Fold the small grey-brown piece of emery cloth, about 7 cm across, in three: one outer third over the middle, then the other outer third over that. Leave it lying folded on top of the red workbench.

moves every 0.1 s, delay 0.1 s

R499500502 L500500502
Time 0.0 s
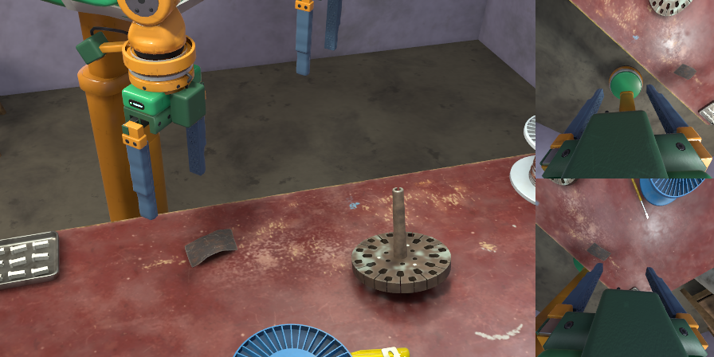C539 R475614387501600500450501413080e426549404 L519610458500600500450500413080e534556506

R500500507500504500500
R502502516500511500500
R504505527500516500500 L499500501
R505510536500518500500
R505516539500518500500
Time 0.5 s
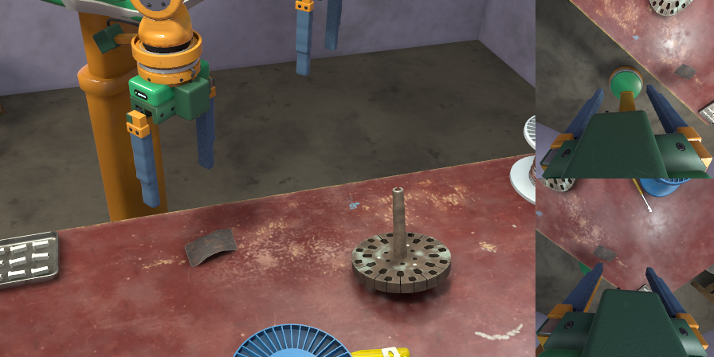C539 R476617396501600499434500425080e426548404 L519610458500600500450500413080e534556506

R505521537500518500500
R504524530501518500500
R502523521502517500500
R501516511502513499500
R500507505
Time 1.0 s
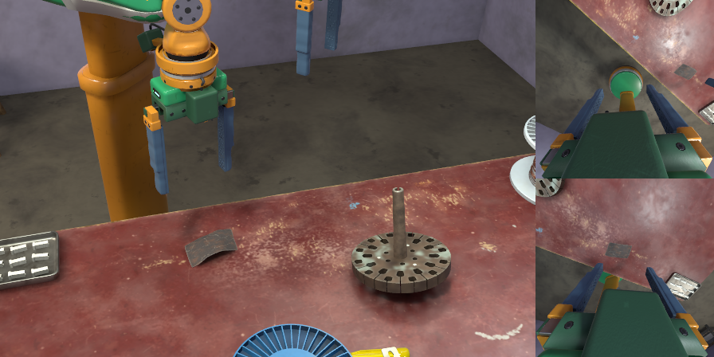C539 R478628408499600500415499447080e432546403 L519610458500600500450500413080e534556506

hold
R500500502500500500500
hold
hold
hold
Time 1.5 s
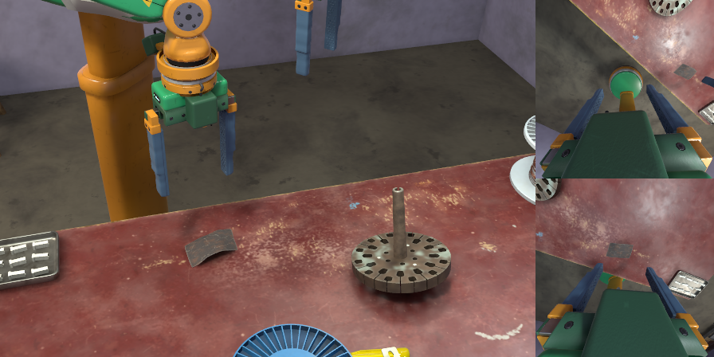C539 R478628409500600500414500449080e432546403 L519610458500600500450500413080e534556506

hold
hold
R498499502
hold
hold
hold
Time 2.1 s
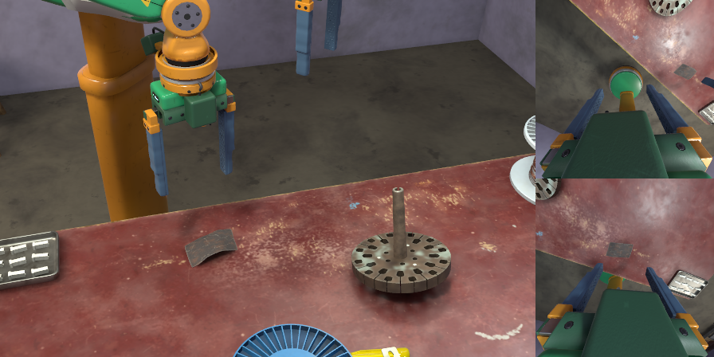C539 R478628409500600500414500449080e432546403 L519610458500600500450500413080e534556506

R500502501 L500502502
R500508501e500509500 L500509502e500509500
R500517501e500519500 L500517502e500518500
R499524501e500524500 L499523501e500524499
R499527501e502524499 L499527501e500526499
R500525501e502522499 L499526501e500524499
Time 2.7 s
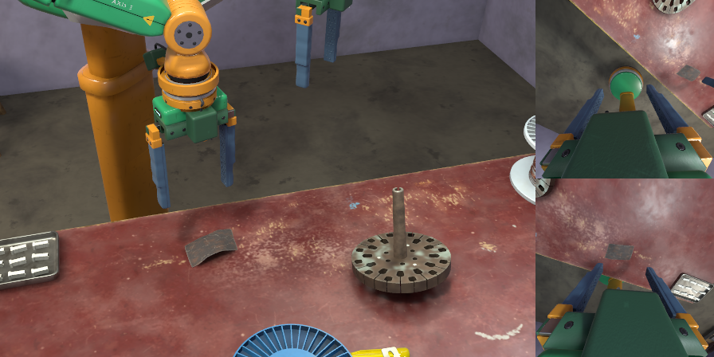C539 R478635409500600500414500449080e432553403 L519616458500600500450500413080e534563506

R500522502e502521500 L500523501e500522500
R499521502e500522500 L500522502e500522500
R499519502e499522500 L500519502e500521500
R500512501e498518501 L500512501e499516499
R500504501
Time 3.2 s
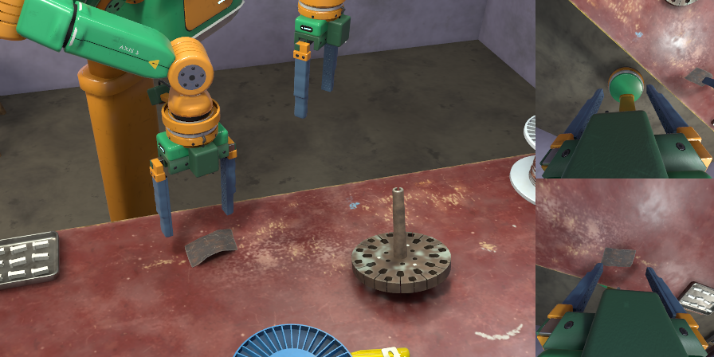C539 R478647409500600500414500449080e432564403 L519629458500600500450500413080e534574506

hold
L499500502
hold
hold
R500507501500500499488
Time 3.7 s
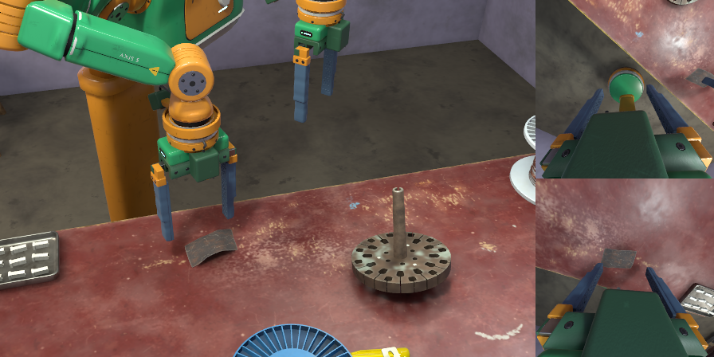C539 R478648409500600500414500449080e432566403 L519630458500600500450500413080e534576506

R500514500500501499477
R500518500500501499500
R500517500
R500515500500500499500
R500513501
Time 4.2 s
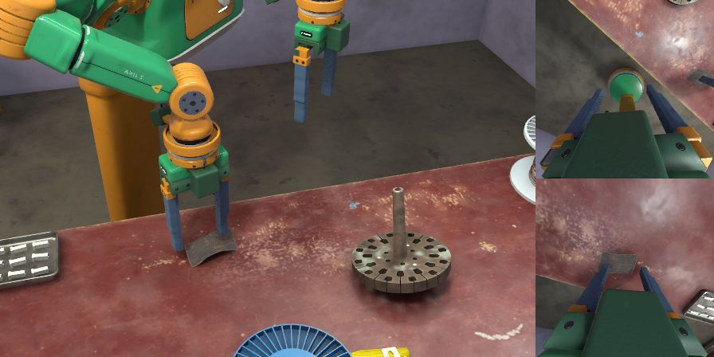C539 R478655409501600501414501449057e434568402 L519630458500600500450500413080e534576506

R500511501
R500508502
R500505501
R499504501
hold
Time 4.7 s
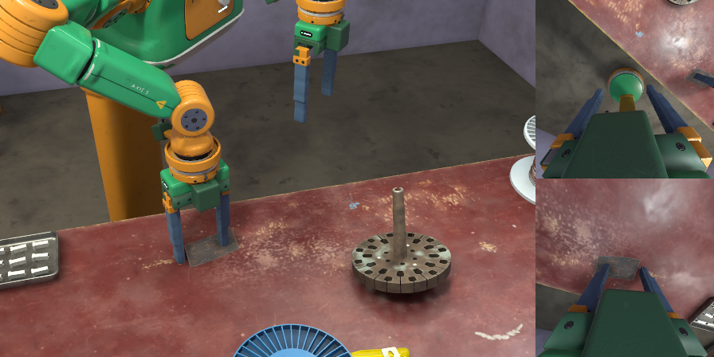C539 R478660408502600501414502449057e437570401 L519630458500600500450500413080e534576506

hold
R499504501500500500500
hold
R499504501501500500500
hold
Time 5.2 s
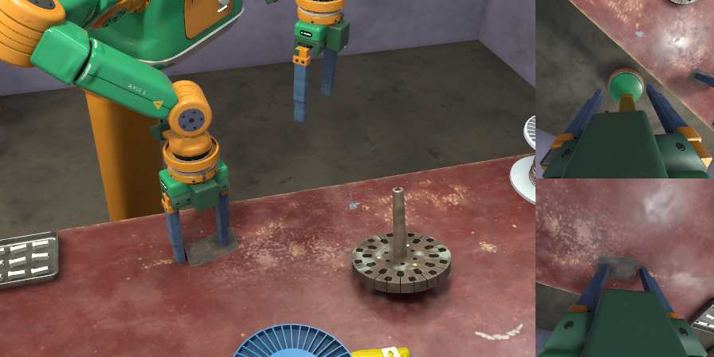C539 R478660409503600501414503449057e436570401 L519630458500600500450500413080e534576506

hold
R499505501500500500495
R499505501500500500489
hold
R499505500500501500490
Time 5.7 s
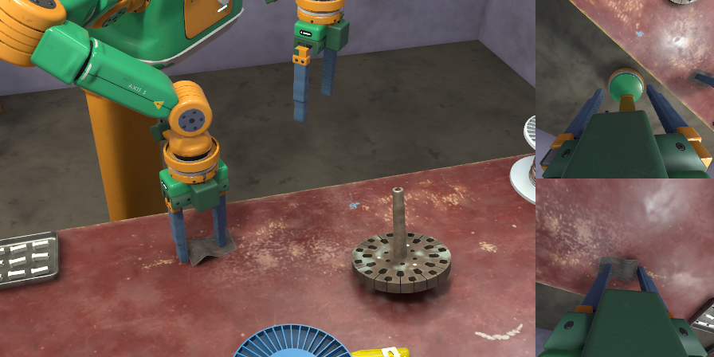C539 R478660409503600501414503449048e436570401 L519630458500600500450500413080e534576506

R499505500500501500490
R498504500500500501493
hold
hold
hold
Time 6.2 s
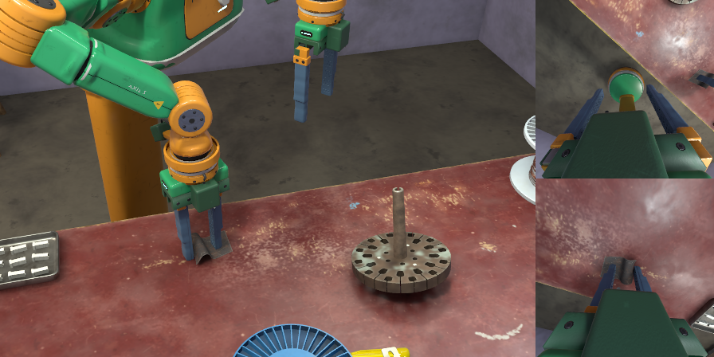C539 R478660409503600501414503449033e436570401 L519630458500600500450500413080e534576506

R498504500
hold
hold
R500500500500500500500
hold
R499500500500500500503
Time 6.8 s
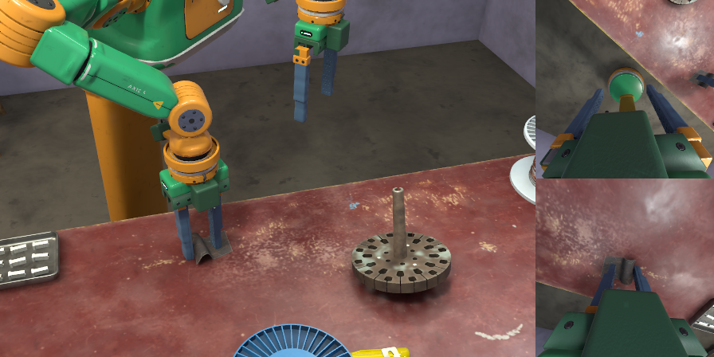C539 R479660408503600502414504449032e436570401 L519630458500600500450500413080e534576506

hold
hold
R497499500502500495490
R495499500506500490490
R496498502507500488492e461518508
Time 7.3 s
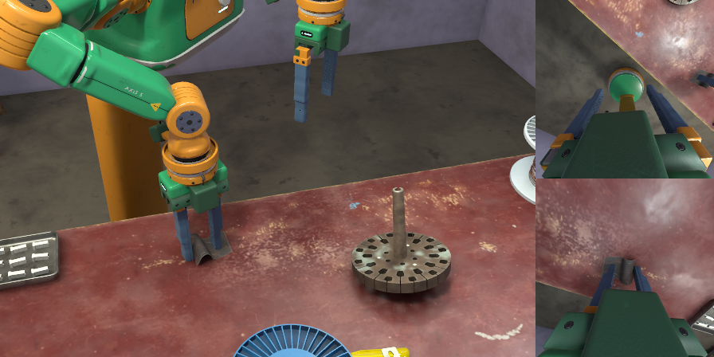C539 R478659408506600503414506449025e432572401 L519630458500600500450500413080e534576506

R499498504507500488500e478501508
R500497504507500488494e489488507
R500496503507500489500e490485507
R501494502506500490500
R501494502505500491500
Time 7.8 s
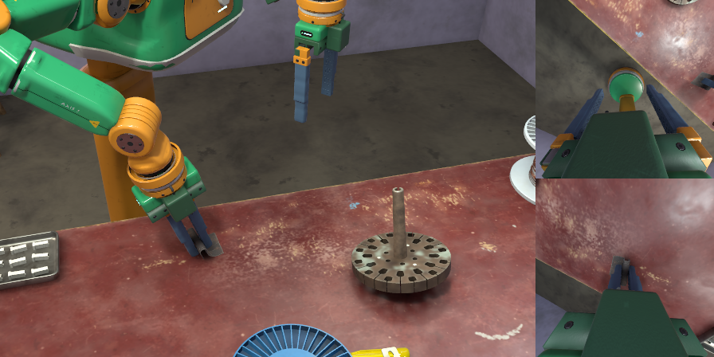C539 R478658409529594517419534452012e419571406 L519630458500600500450500413080e534576506

R501495501503500493500
R501497501
hold
hold
R500500501500500500494
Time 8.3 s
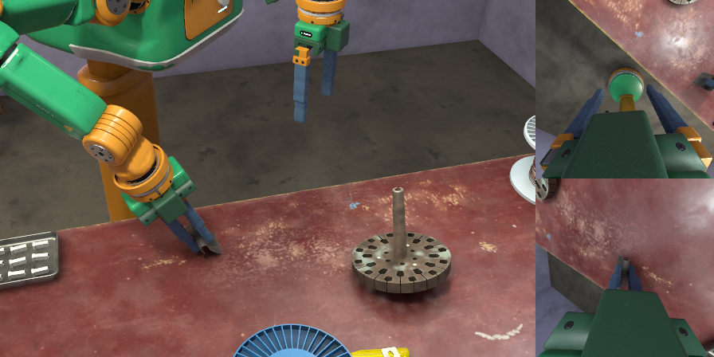C539 R479656409536591521422542453012e418570407 L519630458500600500450500413080e534576506

R499500501500500500494
R499499501500501500494
R500499502
R500500502500500500500
hold
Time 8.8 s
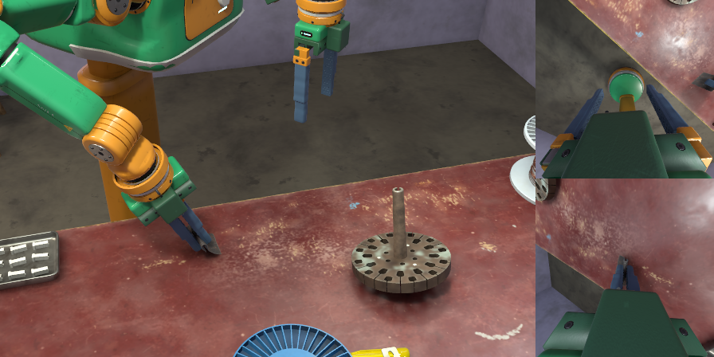C539 R479656409536591521422542454006e418570407 L519630458500600500450500413080e534576506

R500500501500500500490
hold
R499500501
R496503500501500498500
R495504499501500497517
